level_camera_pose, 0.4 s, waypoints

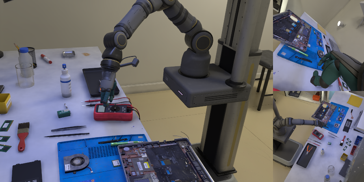R -76 450 800, 0 100 0, -25 0 -97, 10, tips 14 23 91, 14 56 92, 5 37 63. Camera 552, 2 44 90, 100 -4 0
R481613450500600500475500403010t500500500i500500500m500500500

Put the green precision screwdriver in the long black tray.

R486618430500600500509500400011
